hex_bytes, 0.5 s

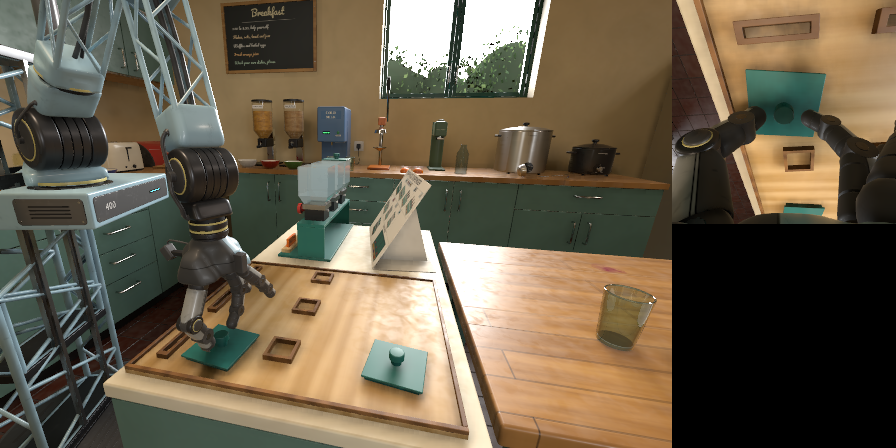R -206 339 475, 0 100 -1, 33 0 95, 41, tips 0 -33 175, 30 125 157, 0 31 178, -30 125 157. Base. Camera 394, 0 28 96, 100 -1 0

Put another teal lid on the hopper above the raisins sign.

80380384F800800800C168008288018008008008007D8801800800800800800800
